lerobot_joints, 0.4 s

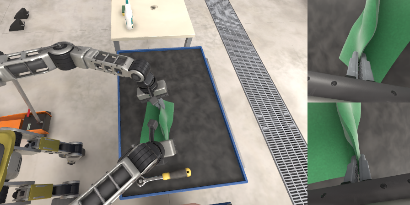R joints 98 8 -105 46 -76 52 -59, 684 -30 33, 45 31 -84, 88 0 48, 5. L joints 88 18 -78 46 84 -69 113, 685 134 30, 39 -24 -89, -91 0 -40, 5. Torso joints 397. Camera 592 -163 648, 9 46 -89, 99 -11 4
{"right_j1.pos": 97.5, "right_j2.pos": 8.4, "right_j3.pos": -104.7, "right_j4.pos": 45.7, "right_j5.pos": -76.4, "right_j6.pos": 52.4, "right_j7.pos": -58.6, "right_grip.pos": 4, "left_j1.pos": 88.2, "left_j2.pos": 18.2, "left_j3.pos": -78.4, "left_j4.pos": 45.7, "left_j5.pos": 83.5, "left_j6.pos": -69.2, "left_j7.pos": 113.4, "left_grip.pos": 4, "t1.pos": 396.9}

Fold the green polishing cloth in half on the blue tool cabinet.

{"right_j1.pos": 97.3, "right_j2.pos": 8.8, "right_j3.pos": -104.6, "right_j4.pos": 46.2, "right_j5.pos": -76.5, "right_j6.pos": 51.7, "right_j7.pos": -58.5, "right_grip.pos": 18, "left_j1.pos": 88.2, "left_j2.pos": 18.1, "left_j3.pos": -78.4, "left_j4.pos": 45.5, "left_j5.pos": 83.5, "left_j6.pos": -69.3, "left_j7.pos": 113.3, "left_grip.pos": 13, "t1.pos": 396.8}
